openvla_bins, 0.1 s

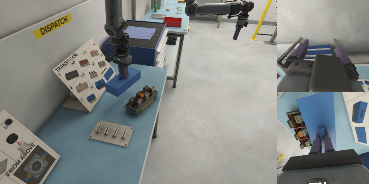R -85 -100 963, 1 77 64, -82 -36 44, 15. L 749 -433 1298, 1 77 64, -50 55 -66, 94. Base. Camera 708, -1 -77 -64

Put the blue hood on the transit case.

135 127 128 128 131 130 24 128 128 128 128 128 128 255 128 128 128
